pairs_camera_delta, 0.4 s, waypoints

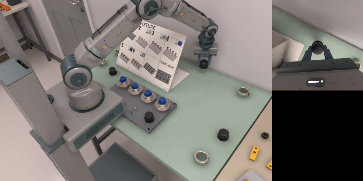R 361 -150 1218, 15 62 77, 97 7 -24, 38. Base. Camera 850, -12 -72 -68

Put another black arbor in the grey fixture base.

position x=-57 y=+22 z=-86 rotation rx=-1.2 ry=-8.2 rz=-7.4 grip=-10 | base forward=+1 left=+0 turn_left=+0.0
